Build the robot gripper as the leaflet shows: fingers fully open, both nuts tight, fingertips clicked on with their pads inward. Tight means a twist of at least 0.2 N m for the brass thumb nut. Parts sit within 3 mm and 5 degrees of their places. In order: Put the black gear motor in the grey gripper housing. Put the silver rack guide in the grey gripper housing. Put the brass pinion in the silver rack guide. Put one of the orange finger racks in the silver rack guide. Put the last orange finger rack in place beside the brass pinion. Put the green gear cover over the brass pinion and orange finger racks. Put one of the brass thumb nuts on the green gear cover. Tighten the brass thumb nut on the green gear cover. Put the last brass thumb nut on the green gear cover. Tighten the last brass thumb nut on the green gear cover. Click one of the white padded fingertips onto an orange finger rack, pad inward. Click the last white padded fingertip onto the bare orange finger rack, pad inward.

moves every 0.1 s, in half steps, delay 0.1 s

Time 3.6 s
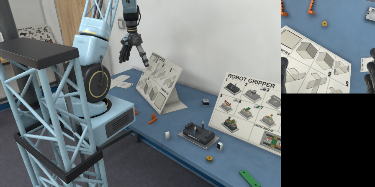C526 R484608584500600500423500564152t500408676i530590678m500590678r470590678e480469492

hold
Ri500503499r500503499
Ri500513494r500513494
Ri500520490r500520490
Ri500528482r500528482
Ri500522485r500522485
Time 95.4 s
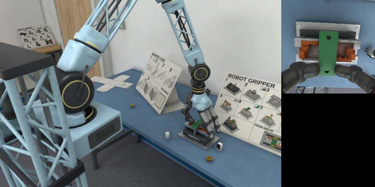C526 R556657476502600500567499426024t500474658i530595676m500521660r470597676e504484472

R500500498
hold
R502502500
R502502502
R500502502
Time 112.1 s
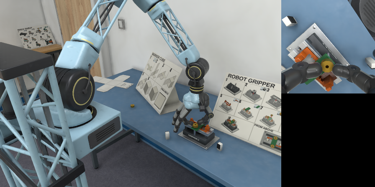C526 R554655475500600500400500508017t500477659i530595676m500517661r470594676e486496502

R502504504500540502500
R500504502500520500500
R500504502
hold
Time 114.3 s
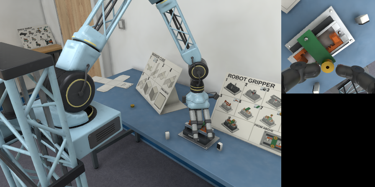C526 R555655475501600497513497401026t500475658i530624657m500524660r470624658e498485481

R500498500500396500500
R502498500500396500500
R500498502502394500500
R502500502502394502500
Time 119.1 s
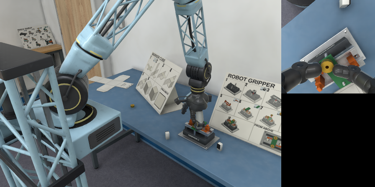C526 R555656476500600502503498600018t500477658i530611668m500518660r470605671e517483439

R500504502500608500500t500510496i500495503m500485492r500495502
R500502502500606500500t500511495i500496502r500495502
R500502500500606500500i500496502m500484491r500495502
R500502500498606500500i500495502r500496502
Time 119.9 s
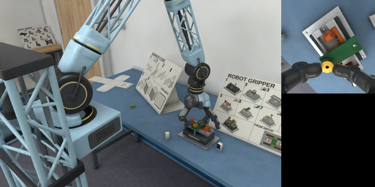C526 R555656475502600500600498500018t500477658i530598674m500518660r470596676e507481461

R500502502500606500500
R500502502498606500500
R500504502498606500500
R500504502498606500500e476516554
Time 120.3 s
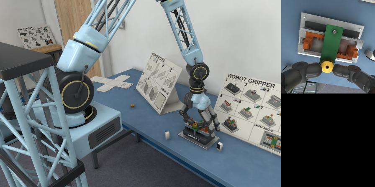C526 R555656475501600499572498430018t500477658i530595676m500518660r470595676e502483471

R500502502498606500500
R500502502498606500500
R500502502498608498500
R500502502498608498500
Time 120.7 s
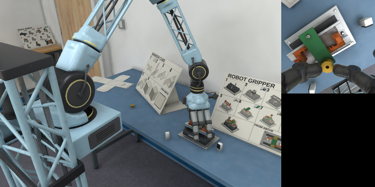C526 R554656475499600498503498400018t500477658i530595676m500518661r470595676e497486482

R500502502500606500500
R500502502500604500500
R500502502500602500500
R500502502498602500500
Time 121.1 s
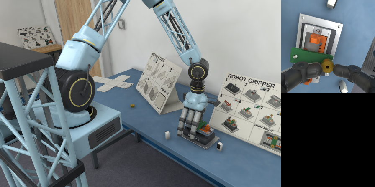C526 R554656475498600499433498426017t500478658i530595676m500519661r470595676e492491493

R500504502498602500500
R500504502500596500500
R498504504500588500500
R498502504500574502500
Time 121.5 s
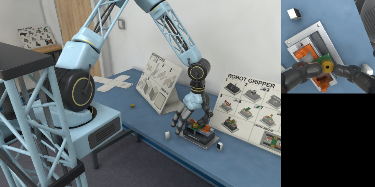C526 R554656475498600500401498490017t500478658i530595676m500519661r470595676e488497502

R498502504500554502500
R498502504500534500500
hold
hold
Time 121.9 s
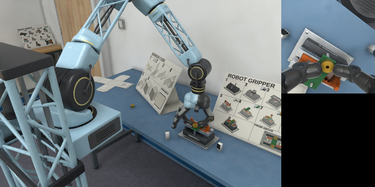C526 R554656475498600501405498531017t500477658i530595676m500518661r470595676e486500506

hold
R498502502t500505498m500491496
R498502502500494502500t500499500m500499500
R498498502500482502500m500501500
R498496500500466500500t500499500
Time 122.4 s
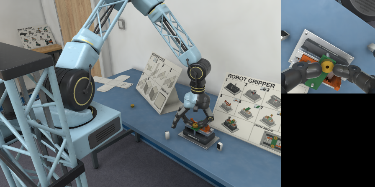C526 R554656475498600500405498532018t500477659i530595676m500518661r470595676e485500506

R498498498500446500500t500499500m500502500
R498500496500428500500t500498500m500502500
R500500498500412502500t500496500m500504500
R500498498500402500500t500497500i500508496m500504500r500508496
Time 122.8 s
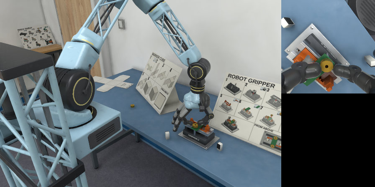C526 R554656475498600500400498496020t500476659i530595676m500519661r470595676e487497502

R500498498500398500500t500499500i500519490r500516491
R502498498500398500500i500520489r500517490
R502500498500398502500i500519488r500516490
R502500500502396502500t500501499i500513490m500500499r500513491
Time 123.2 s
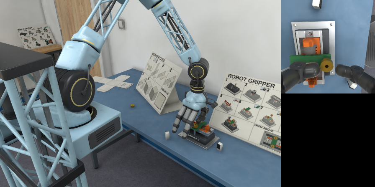C526 R554655475498600498428497431026t500474658i530611668m500523661r470608669e491491494

R502500500502394500500r500510492
R502498500500394500500i500505495r500508494
R502500500500394500500r500505496
R502500502500394500500i500502498
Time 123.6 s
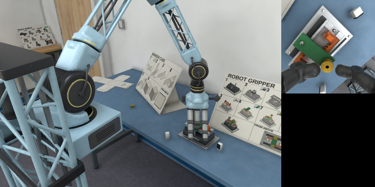C526 R554655475500600497496497400025t500474658i530623659m500523660r470622659e496487484

R500500498502394500500
R500498500502394500500r500501499
R500498500502396500500
R500500500500396502500
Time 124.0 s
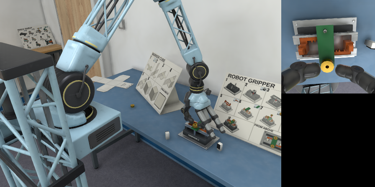C526 R555655475502600498567497426025t500474658i530625657m500523660r470623659e501483472

R502500502500394500500
R502498502500394500500
R500498500502394500500
R500500500502394502500
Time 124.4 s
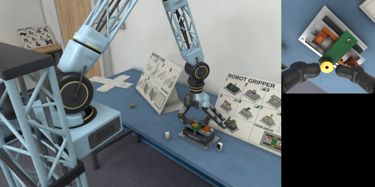C526 R555655475503600499600497493025t500474658i530625657m500523660r470623659e506481462

R500500500500396502500
R498500502500396500500
R498500502500394500500
R500500500502394502500
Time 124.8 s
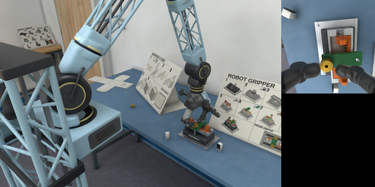C526 R555655476502600501576498565025t500474658i530625657m500523660r470623659e511481451

R500502500502396502500
R500500500502396500500
R498500500500394500500
R498500498500394500500
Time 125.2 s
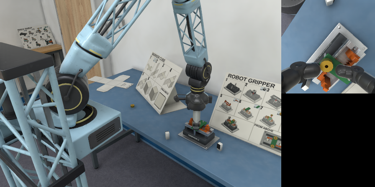C526 R555655476500600502509498600025t500474658i530625657m500523660r470623659e517482440

R498500498500394500500
R498500498500394500500
R498500500500396502500
R500502500502396502500
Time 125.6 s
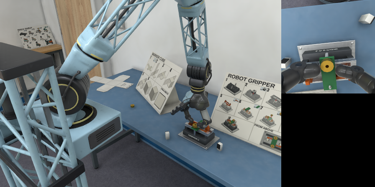C526 R554655475499600501437498577025t500474658i530625657m500523660r470623659e521485429

R500502500502402502500
R500500500500414500500
R498504500500434500500
R498506498500452500500
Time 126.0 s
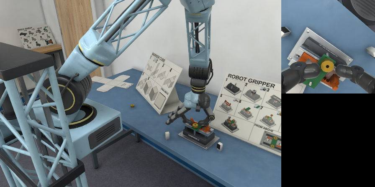C526 R554655475497600500402497518025t500474658i530625657m500523660r470623659e527489419

R500506498500474500500
hold
hold
R500500500500500500500
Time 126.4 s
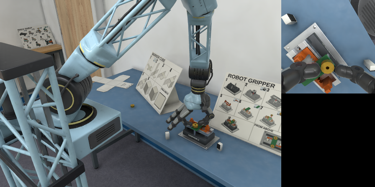C526 R554656475497600499400497495025t500474658i530625657m500523660r470623659e528491417

hold
Rt500501500m500499500
R498498500t500504500m500496500
Rt500505500m500495500
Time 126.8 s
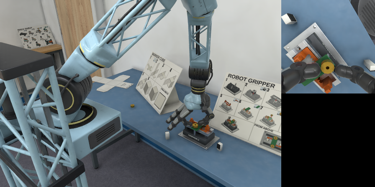C526 R554656475497600499400497495025t500475658i530625657m500523660r470623659e528492417

Rm500495500
R500500502500502500500t500499500m500495500
Rm500495500
R500500500500502500500t500502499i500498502m500496498r500501499
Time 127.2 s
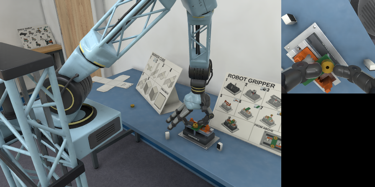C526 R554656475497600499400497496018t500477658i530625657m500518660r470623659e528491417

R502500500500514500500t500507497i500493506m500491495r500498502
R502500500500528500500t500510495m500486491r500494505
R502500500500550500500i500492506r500491507
R500500502500568500500t500510495i500492506m500483491r500491507
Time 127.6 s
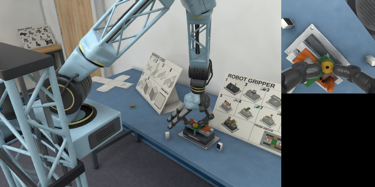C526 R554656475497600500400497509018t500477658i530619662m500518660r470618663e528491418

R500498502500586500500i500492506r500494505
R500498502500600500500i500492505r500497502
R500500502500606500500i500492505r500498501
R500500502500606500500i500492505r500498501
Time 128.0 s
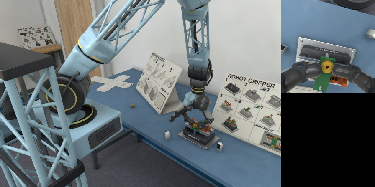C526 R554656475498600502427497568017t500477658i530610668m500518661r470609669e524487426

R500500502498606500500i500492505r500497502
R500500502498606500500i500492505r500495503
R502500502500606500500i500493504
R502500502500606500500
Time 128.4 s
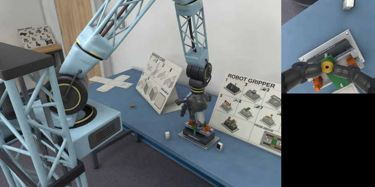C526 R555656476499600502495498600017t500477658i530601674m500518661r470605672e519483437

R502500502500606500500
R502502502498606500500m500484491r500498501
R502502502498606498500
R500502502498606498500
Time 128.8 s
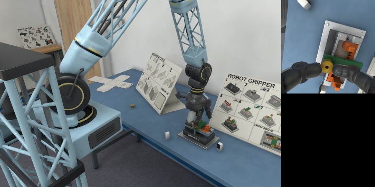C526 R555656475501600502566498575017t500477658i530598676m500517661r470603673e514482448

R500502502500606500500i500499500r500498501
R500502500500606500500
R500502500500606500500
R500502500498606500500i500498501r500498501
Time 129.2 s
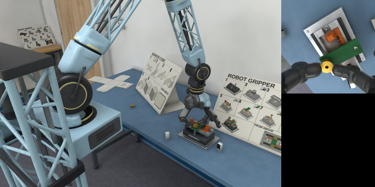C526 R555656475502600500600498508017t500477658i530596676m500517661r470601674e509481458

R500502500498606500500
R500502500498606500500
R500502500500606498500e478510550
R502502502498606498500
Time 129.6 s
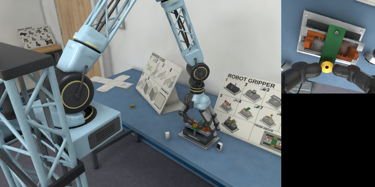C526 R555656475501600499577498436017t500477658i530595677m500517661r470600675e503483470

R502502502498606500500
R502502502498606500500
R502502502500606500500
R500502502500606500500
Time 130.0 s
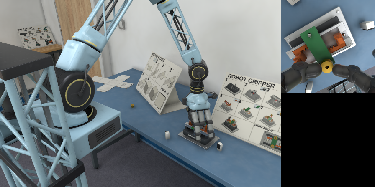C526 R554656474500600497510497401017t500477658i530595677m500518661r470599675e498486481

R500502502498606500500
R500502502498606500500
R500502502498604500500
R500502502500602500500
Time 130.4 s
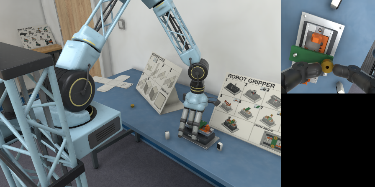C526 R554656475498600498438497422017t500477658i530595677m500518661r470599675e493491492

R500502502500600500500
R500502502500600500500
R500502502500596500500
R500502502500588500500
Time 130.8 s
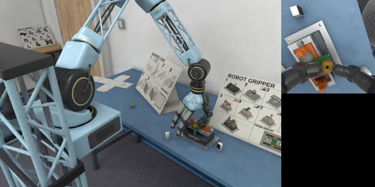C526 R554656475498600500401498483017t500477658i530595677m500518661r470599675e489496501

R500502502500572502500
R500502502500552502500
R502502502500530500500
R500502502498512500500
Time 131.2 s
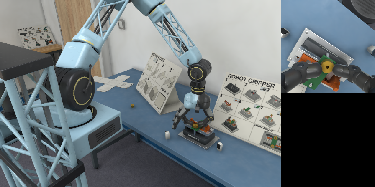C526 R554656475498600501405497530017t500477658i530595677m500518661r470599675e486500506

hold
hold
Rm500484492r500499500
Rt500505497m500492496
R500502502500494500500t500499500m500499500r500501500
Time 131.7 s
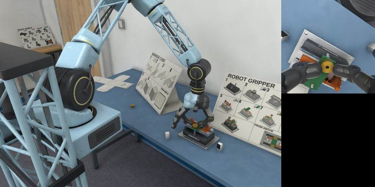C526 R554656475498600500406498533017t500477658i530595677m500518661r470599675e485501507

R500500502500482500500m500501500r500501500
R500496500500466502500
R500496498500444502500t500498500m500502500
R500498498502426500500t500497500i500504498m500504500r500503498
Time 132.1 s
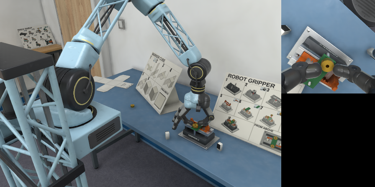C526 R554656476497600500402497517019t500477658i530595677m500519661r470600675e486500506

R500500498500412500500t500496500i500510495m500505500r500508495
R498500498500406500500t500498500i500517491r500514491
R498500500500402502500i500518489m500502499r500518488
R498500498500400502500t500501500i500515490r500515489
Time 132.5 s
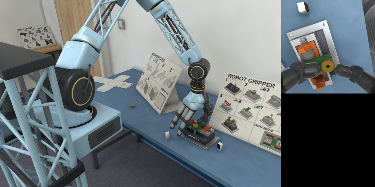C526 R554656475498600499411497455026t500474658i530607671m500523661r470609669e489495499

R502500496500398500500i500511492r500511491
R500500498500396500500i500510492r500506495
R500498500502394500500i500507494r500503497
R500498500502392500500r500503497
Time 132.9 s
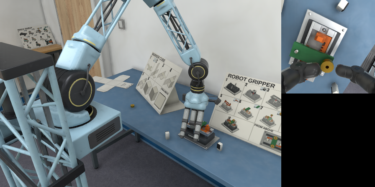C526 R554656475499600497466497406025t500474658i530621660m500523660r470620661e494490490

R502498498500392500500r500505496
R500500500500394500500r500505496
R500500502500394500500
R502500500500394502500r500504496
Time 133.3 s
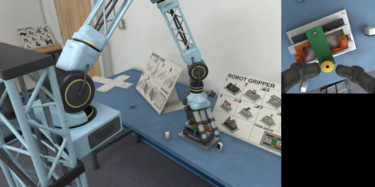C526 R554656475501600497542497409025t500475658i530623658m500523660r470622659e499485479

R504498500502394502500r500502498
R502498502502394502500
R502498500502394500500
R500500500502394500500
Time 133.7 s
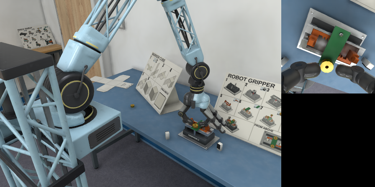C526 R555656475502600499594498465025t500475658i530623658m500523660r470624657e504482468

R500500500500394500500
R502500500500394500500
R500500502500394500500
R498500500502396502500
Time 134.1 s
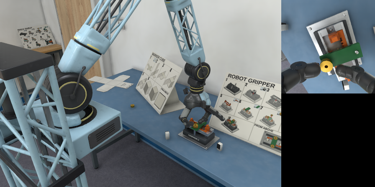C526 R555656475503600500591498541025t500475658i530623658m500523660r470625657e509481457

R498500500502396502500
R498500500502394502500
R498500500500394500500
R498500500500394500500
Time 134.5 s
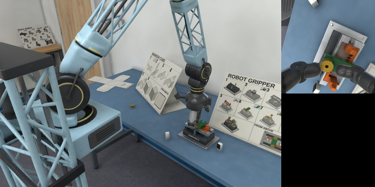C526 R555656476500600502537498593025t500475658i530623658m500523660r470625657e514481446

R498500500500394500500
R498500500502394500500
R498500500502394502500
R498500498500394502500
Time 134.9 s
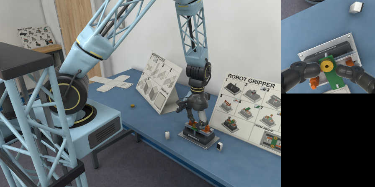C526 R554655476499600502461498592025t500475658i530623658m500523660r470625657e519483435

R500500500500394500500
R500500500502394500500
R500502500502402500500
R500500498500412500500
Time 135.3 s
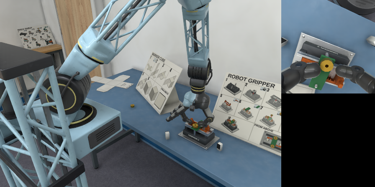C526 R554655475498600501408497539025t500475658i530623658m500523660r470625657e524487424

R498504498500432500500
R498506500500450500500
R498506498500472500500
R500504500
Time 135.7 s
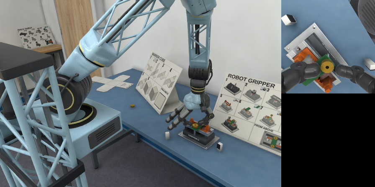C526 R554656475497600500400497494025t500475658i530623658m500523660r470625657e528491417

hold
R500500500500500500500
hold
Rm500499500
Rt500504500m500496500
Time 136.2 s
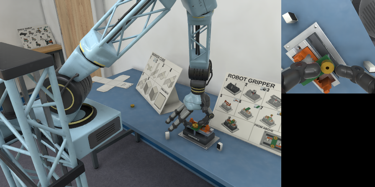C526 R554657475498600499400497492025t500475658i530623658m500523660r470625657e528491417

Rt500505500m500495500
Rm500495500
R500498500500502500500t500499500m500495500
Rm500499500
R498500500500502500500t500502498i500500499m500495498r500498501
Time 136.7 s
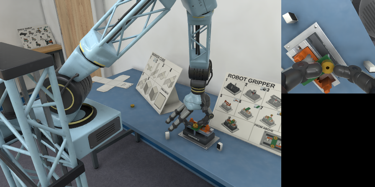C526 R554656475497600499400497492018t500477659i530623658m500519660r470625657e528491417

R500500500500512500500i500499501r500496504
R502500500500526500500t500504499i500498501m500495498r500495504
R500500502500548500500t500504498i500499500r500495505
R500500502500568500500t500504498i500499501m500493497r500497502
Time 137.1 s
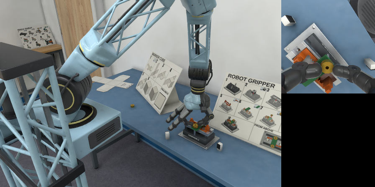C526 R554656475497600500400497501017t500477658i530621661m500518660r470623659e528490418

R500500502500586500500t500505498i500495504m500492496r500501499
R500500502500598500500i500494505m500491496r500502498
R502500502500604500500t500506497i500496503r500502498
R502500502500606500500i500497502m500490495
